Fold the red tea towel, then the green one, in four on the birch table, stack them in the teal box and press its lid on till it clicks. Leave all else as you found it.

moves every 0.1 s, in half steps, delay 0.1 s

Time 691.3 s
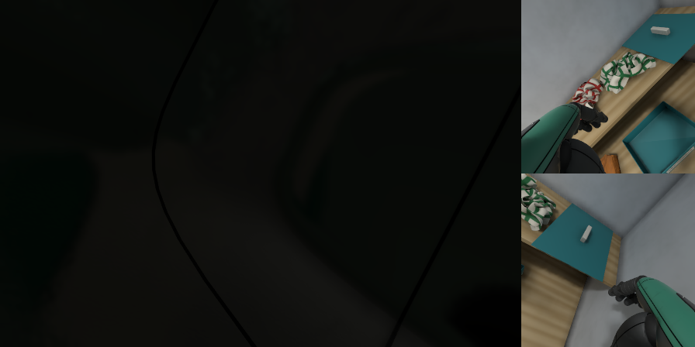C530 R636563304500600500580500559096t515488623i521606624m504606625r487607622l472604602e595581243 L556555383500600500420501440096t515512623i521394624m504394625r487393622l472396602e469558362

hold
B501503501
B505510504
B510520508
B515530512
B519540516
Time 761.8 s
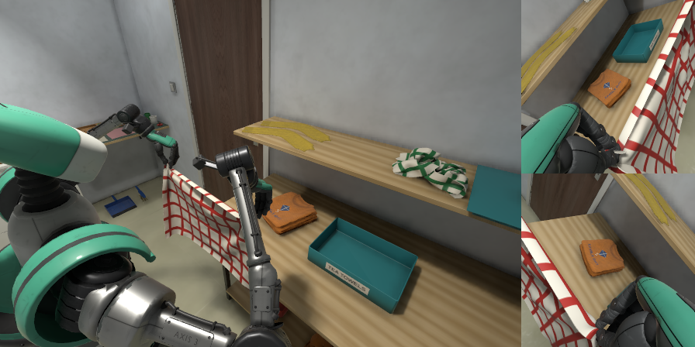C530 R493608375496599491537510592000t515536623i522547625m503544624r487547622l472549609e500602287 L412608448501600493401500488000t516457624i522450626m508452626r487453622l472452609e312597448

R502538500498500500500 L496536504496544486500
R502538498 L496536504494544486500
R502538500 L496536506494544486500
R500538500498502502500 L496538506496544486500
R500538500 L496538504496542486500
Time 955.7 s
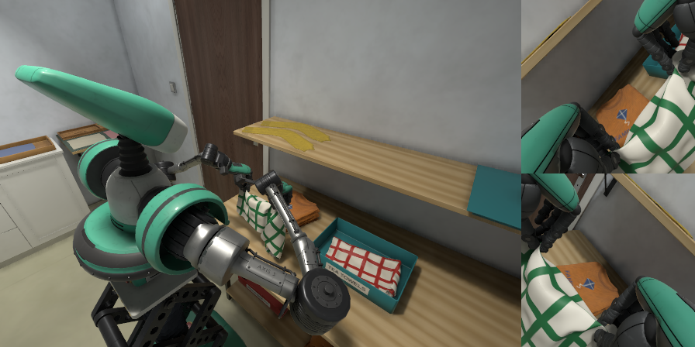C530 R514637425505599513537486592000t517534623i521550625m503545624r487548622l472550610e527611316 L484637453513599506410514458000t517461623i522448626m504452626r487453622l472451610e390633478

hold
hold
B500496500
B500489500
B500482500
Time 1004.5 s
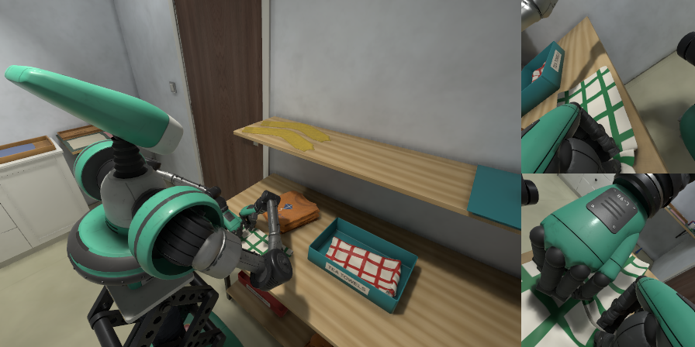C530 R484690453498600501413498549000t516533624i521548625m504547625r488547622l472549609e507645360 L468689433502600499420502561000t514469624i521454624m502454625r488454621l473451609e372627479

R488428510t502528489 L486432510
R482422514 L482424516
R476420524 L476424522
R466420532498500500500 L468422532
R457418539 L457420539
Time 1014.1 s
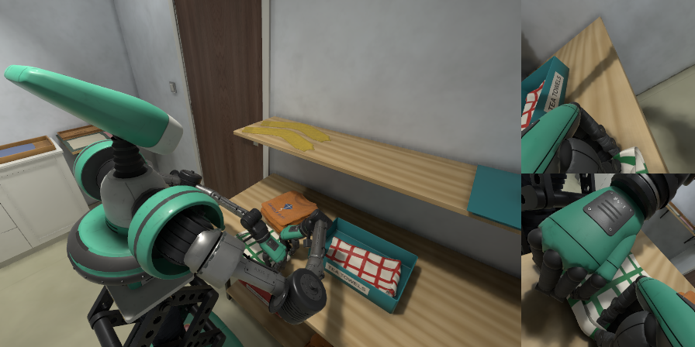C530 R526689414499600501409499541000t517534624i521549625m502546625r488547622l472549609e522630331 L512690393501600499416502553000t514469624i521455624m502454625r488454621l473451609e423633456

Rt501519493i498489495m502497498r499504500l499504501 Lt503479494i499506497m502503498r499496501l498495501
Rt499502499i500509502m501512501r499515502l498514502 Lt502495499i500487503m501488501r499488502l498486501
Rt498487501i500520501m500524501r499523502l499521501 Lt501510501i500477502m499475502r498473503l500478501
Rt498483501i501523499m501521500r500524501l501521499 Lt500515501i500476501m501477500r500474501l501479500
Rt499484501i500518498m501512499r501514499l502511499 Lt500515501i499483499m501484499r500484499l501488499
Rt500493500i500509499m501508499r501507498l501508499 Lt500507500i500491499r501495498l501494499
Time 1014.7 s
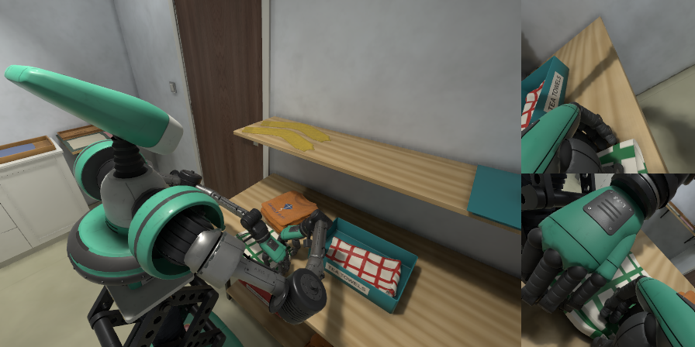C530 R527689414499600501409499541035t515520625i521572625m504569625r487573623l472573610e522630331 L512690393501600499415501553036t515479625i521429626m504428626r487426623l472427610e423633456

Rt500499500m500505500 Lt500501500l501496499
Rr500501499
Ri500499500
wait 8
L500498500
R500492500 L500492498
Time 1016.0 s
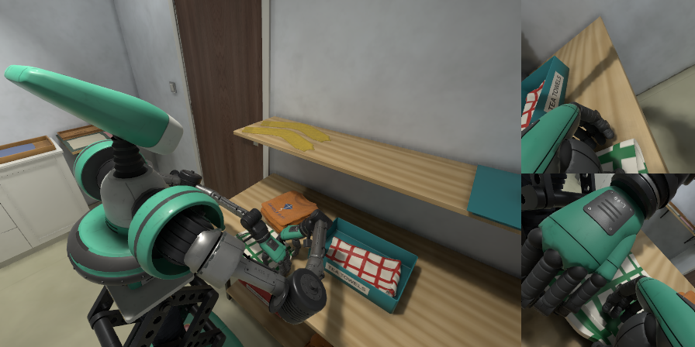C530 R526689414499600501409499541040t515519625i521574625m504574625r487575621l472577609e522630331 L512690393501600499415501553040t515481625i521426625m504426625r488425622l473423609e423633456

R500484498 L502484498
R502474498 L502474498
R502466496 L502466498
R508458492500504502500 L498458502500498500500
R514454486500510500500 L492454508500494500500
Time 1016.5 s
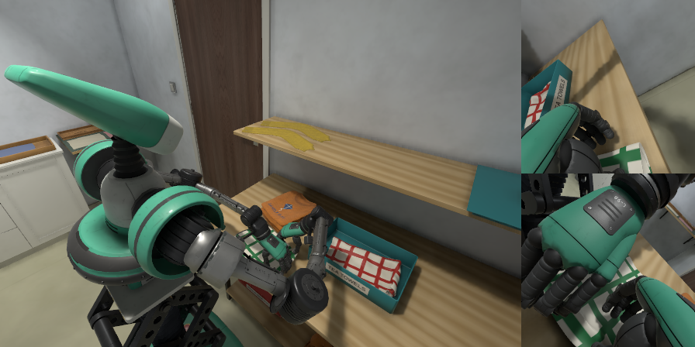C530 R527683413499600501409498541040t515519625i521574625m504574625r487575621l472577609e523628329 L512683392501600499415502553040t515480625i521426625m504426625r488425622l473423609e424631458

R526456478500522500500 L482456518500488500500
R536458468500532500500 L470458526500484500500
R547460457500540502500 L460458535500478500500e465488540
R553460451500548500500 L451460543500474500500
R551464453500546500500 L451466541500476502500
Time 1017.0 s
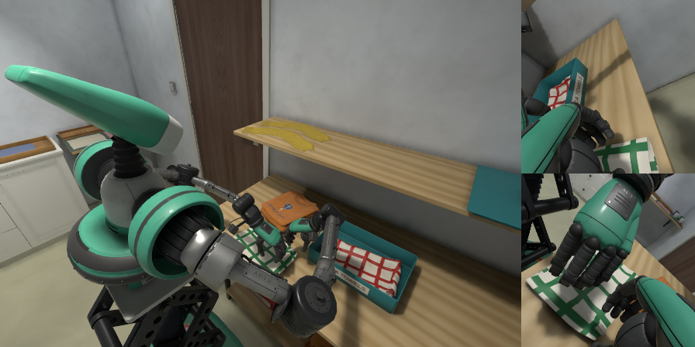C530 R536672405498600501424498565040t515519625i521574625m504574625r487575621l472577609e523619315 L505672399502600499408503540040t515480625i521426625m504426625r488425622l473423609e416628467

R545470459500540500500 L458470535500478502500
R532478470500530500500 L470478528502484502500
R522484480500520500500 L480486518502490502500
R512492490498510500500 L490492510500494502500
hold
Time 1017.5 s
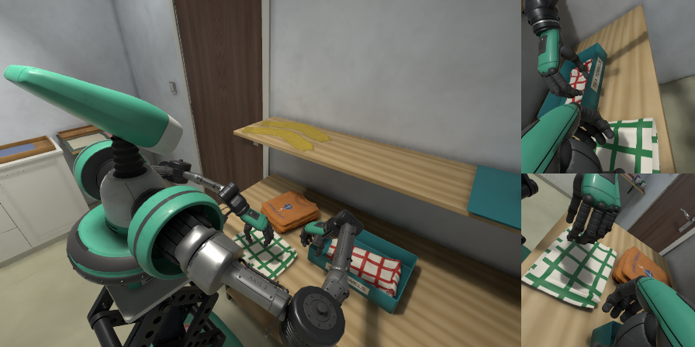C530 R546665397499600502446498584040t515519625i521574625m504574625r487575621l472577609e522610305 L496665407502600500403502525040t515480625i521426625m504426625r488425622l473423609e409628471

R500500500500500500500
hold
Rt500499500i500502500m500502500r500501500l500502500 L500500500t500501500i500499500m500499500r500499500l500499500
R494500502500504500500t500493500i500507500m500507500r500507500l501506500 L498500510t500507500i500494500m500493500r500493500l500494500
R486498506500510500500t500492500i500508500m500508500r500508500l501506500 L496498524t500508500i500492500m500492500r500492500
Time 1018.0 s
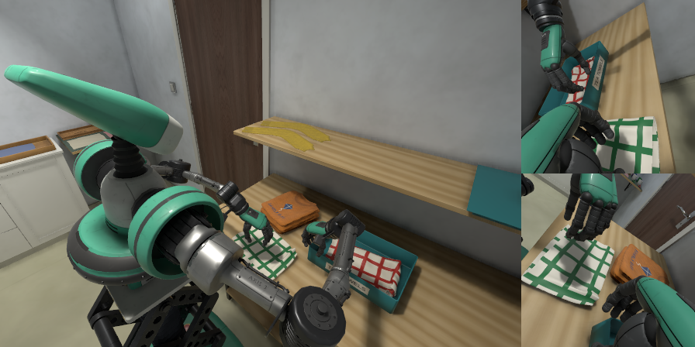C530 R546665397499600502447498585044t515518625i521576625m504577625r487577621l472579609e522609305 L496665408501600499403501524043t515482625i521424625m504424625r488423622l473421609e409627472

R474496514498518500500r500506500l500506500 L491494546500498500500i500494500l500495500
R464494520498524500500 L487492566500496500500l500497500
R452492525498532500500 L485492586500494500500
R444490529500538500500 L483492600500494502500
R442490531500542500500 L483492606500494502500e442470531
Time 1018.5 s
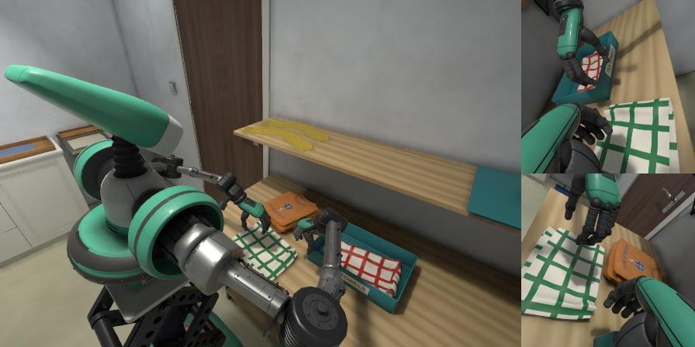C530 R535664402500600500470500595056t515511625i521582625m504582625r487583621l472585609e521604301 L492664427501600499402501521055t515488625i521418625m504418625r488417622l473415609e397624479

R444492531500542500500 L483494604500492502500
R450500531500544500500 L489500588500486502500
R458510529500546500500 L495510566500478502500
R468522528500550500500 L505524540502466500500
R480532528500552500500 L514534518502456500500
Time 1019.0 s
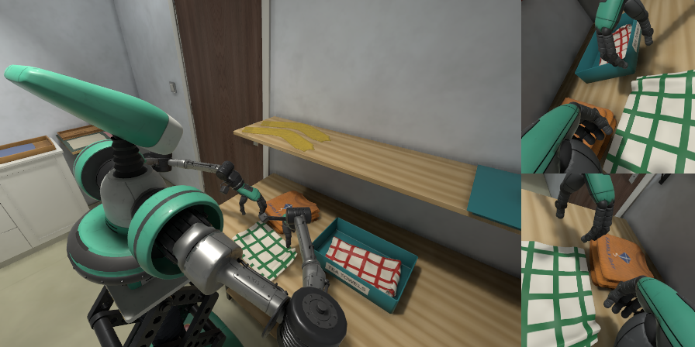C530 R523665410500600500512500599056t515511625i521582625m504582625r487583621l472585609e521608302 L490665447500600500400500503055t515488625i521418625m504418625r488417622l473415609e387621482

R488536526500550500500 L516538498502456500500
R494536520500544498500 L516538490502458500500
R496528514500532498500e496538522 L514530490500466500500
R496520508500522500500 L510518494500478500500
R500508504500512500500 L504508496502490500500
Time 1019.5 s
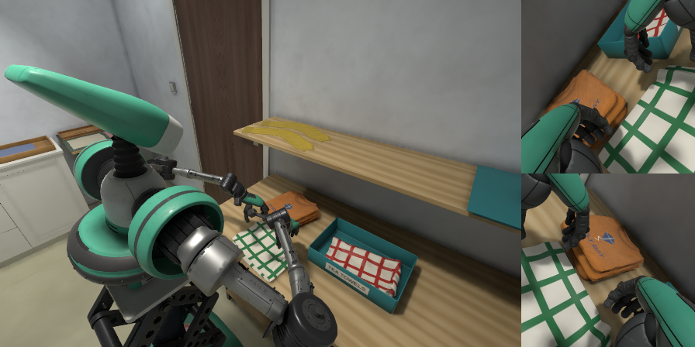C530 R521673415500600500545500589056t515511625i521582625m504582625r487583621l472585609e520620309 L494674447500600499404500470055t515488625i521418625m504418625r488417622l473415609e393628477

R500504502
hold
L500500500500500500500
hold
R498504498 L500504498
R498512498 L500510496
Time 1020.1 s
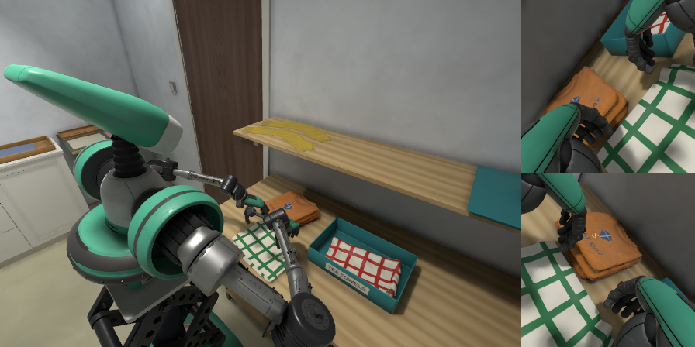C530 R521674416500600500546500589056t515511625i521582625m504582625r487583621l472585609e519621309 L494674446500600500405500469055t515488625i521418625m504418625r488417622l473415609e393629477

R498524496500498500500 L502524494500502500500
R496534496 L502534490
R496540496500498500500 L502540488500504500500e502512494
R496544496500496500500 L502544488e502512494
R498540496 L502542492
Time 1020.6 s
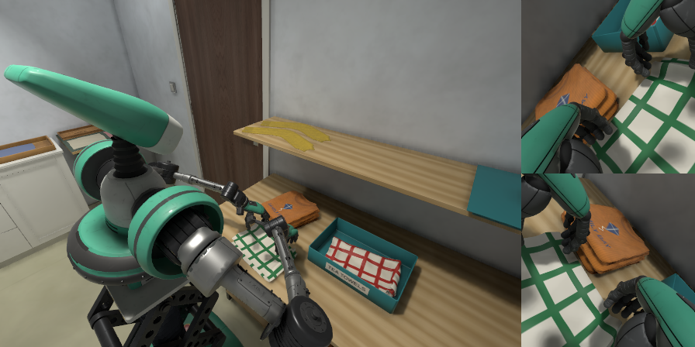C530 R520684415500600500544500590056t515511625i521582625m504582625r487583621l472585609e518623308 L495684444500600500404500471055t515488625i521418625m504418625r488417622l473415609e394632475

R500534498 L500536494
R498532498 L500530498500502498500
R498530500502500498500 L498528498
R500524500 L498524500
R500520500 L500520500
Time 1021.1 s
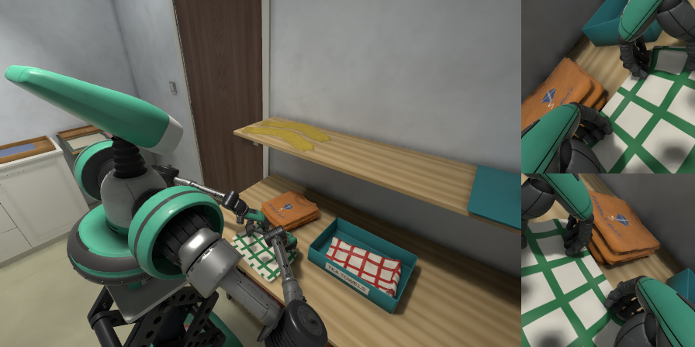C530 R520692414500600501544499590056t515511625i521582625m504582625r487583621l472585609e516627309 L495692443501600500404501472056t515489625i521418625m504418625r488417622l473415609e394635473

R500514500 L498520500
R500514500 L498522500
R502514500t501500500
Li500499500
Lt502499500
Rt502501500 Lm500499501
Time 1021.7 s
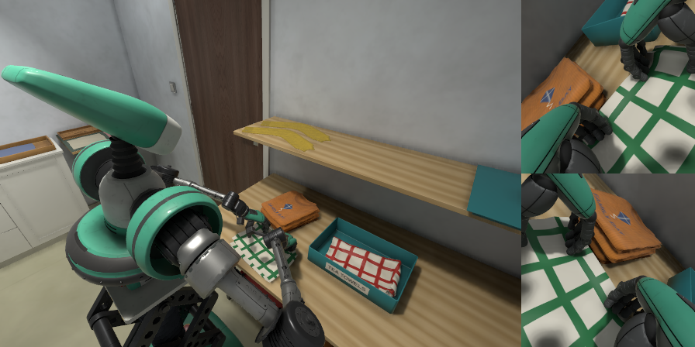C530 R520693414501600501544499590056t514511624i521582625m504582625r487582621l472585609e516627309 L495692443501600500404501472056t514490624i521419625m504419625r488418622l473415609e394635472

Rt502502500i500498500m500499500r500498500l500499500 Lt502497501i500501501m500501501r500502500l500501500
Rt501506500i500495500m500495500r500495500l500496500 Lt501494500i500505500m500504500r500505500l500504500
R502514498 L496518500m500505500l500504500
Ri500495500r500495500l500496500 L496518500t501495500i500505500r500505500l500504500
Ri500495500m500496500r500495500l500496500 L498516502t501495500i500505500m500504500r500505500l500504500
Ri500495500m500496500r500495500l500496500 Lm500504500r500505500l500504500
Rt501501500i500495500m500496500r500495500l500496500 Lt502494500i500505500m500504500r500505500l500504500
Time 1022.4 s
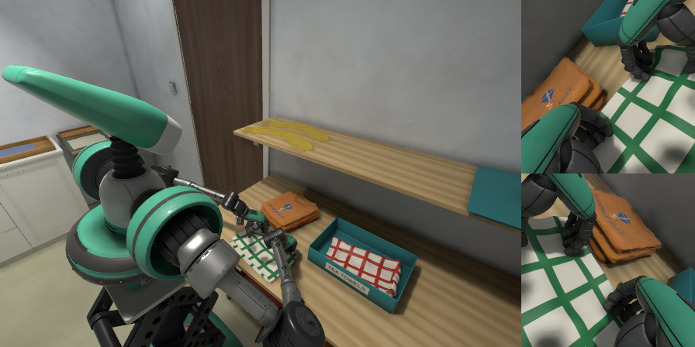C530 R520693414501600501544499590051t514511624i521577625m504577625r487574622l472578609e516627309 L495692443501600500404501472051t513489624i521423625m504423625r488426622l473422609e394635472

R502516498i500495500m500496500r500495500l500496500 Lt502499500i500505500m500504500r500505500l500504500
Ri500495500m500496500r500495500l500496500 Li500505500m500504500r500505500l500504500
Ri500495500m500496500r500495500l500496500 Li500505500m500504500r500505500l500504500
Ri500495500m500496501r500495500l500496500 Li500506500m500505500r500505500l500505500
R500516496i500494500m500495501r500495500l500495500 Lr500505500l500505500
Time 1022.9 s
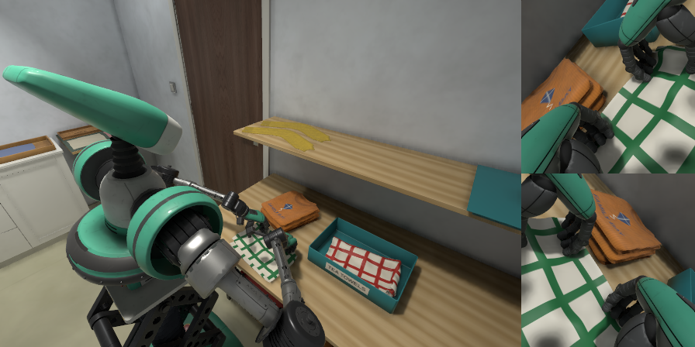C530 R520693415501600501544498590049t514509624i521574626m504573625r487567622l472572609e516627309 L496692443502600500404502472048t514490624i521426626m504427625r488433622l473429609e394635472

Rm500495500r500495500l500495500 Li500506499m500505500r500505500l500505500
Ri499493500m500494500r500495500l500494500 Li500507499m500505500r500505500l500505500
Ri499493500m500499500r500495500l501494500 Lm500505500r500505500l500505500
Ri499492499r500495500l501494500 Lm500505500r500505500l500505500
Rt501508500i499494498m500497499r500502500l500499500 Li500505500m500505500r500505500l500505500
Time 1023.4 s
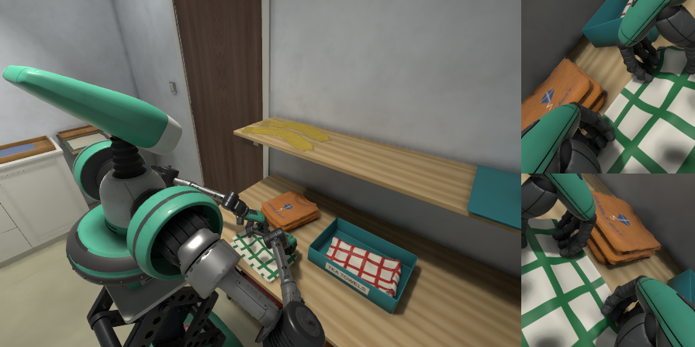C530 R520693415501600502543498590046t514509624i521571626m504570626r487559622l473563610e516627309 L496692443502600500404502473043t513490624i521431625m504432625r488441622l472437609e394635472

Rt502521498i499488497m500494498r500503500 Lm500502500r500505500l500505500
Rt503532494i499483495m500491497 Li499505500m500499500r500505500l500506500
Rt504536492i499482494m500491497 L496518502500498502500i499506500m500499500r500506500l500506500
Rt503529492i500485495m500491498r500497500l500497500 Lt502493500i499503499m500501500r500501500l500502500
Ri500488497m500492499r500494500l500494500 Lt503480498i499509497m500505499r500492500l500493500
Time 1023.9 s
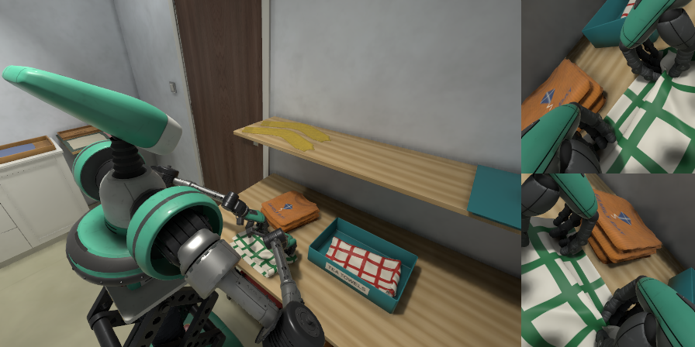C530 R519693415501600501544498590002t517541618i521556622m504560622r488561621l472564610e516628309 L496692443502600500404502472042t513490624i521433626m504433625r488449622l472445609e394635472

Rt501509497i500489497m500493499r500494500l500494500 Lt504468494i499515495m500508497l500493500
Rt501511496i499487496m500493499r500494500l500494500 Lt504464491i499517494m500509497
Rt501513495i499486496m500492499r500494500l500494500 L498516504t503471492i500513496m500509498r500501500l500501500
Rt500514495r500495500 Li500510497m500508499r500503500l500504500
Rt501516494i498485495m501492498r500495500l500496499 Lt501487496i500511498m500507500r500503500l500505500
